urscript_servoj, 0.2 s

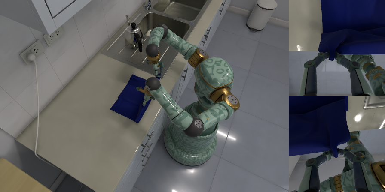R joints 125 51 -87 112 -47 97 25, 319 -115 1005, -23 24 -94, -73 -68 0, 0, tips 0 -7 93, 0 2 92. L joints 116 25 -79 88 -78 98 -72, 445 31 1006, 13 -13 -98, -73 -68 0, 0, tips 0 -3 94, 0 -13 94. Torso joints 246. Camera 602 538 1869, -15 -53 -84, -96 28 0
servoj([2.1824, 0.8924, -1.5230, 1.9608, -0.8257, 1.6889, 0.4446]) # right
rq_move(255) # right
set_thumb([0.000, -0.007, 0.093]) # right
set_index([0.000, 0.002, 0.092]) # right
servoj([2.0292, 0.4427, -1.3811, 1.5330, -1.3609, 1.7178, -1.2481]) # left
rq_move(255) # left
set_thumb([0.000, -0.003, 0.094]) # left
set_index([0.000, -0.013, 0.094]) # left
set_torso([0.246])

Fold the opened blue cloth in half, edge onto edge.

servoj([2.2136, 0.8690, -1.5344, 2.0700, -0.7894, 1.5963, 0.5452]) # right
set_thumb([0.000, 0.021, 0.068]) # right
set_index([0.000, -0.030, 0.053]) # right
servoj([2.0337, 0.5496, -1.3581, 1.6834, -1.3266, 1.7324, -1.1969]) # left
set_thumb([0.000, -0.030, 0.062]) # left
set_index([0.000, 0.026, 0.053]) # left
set_torso([0.245])
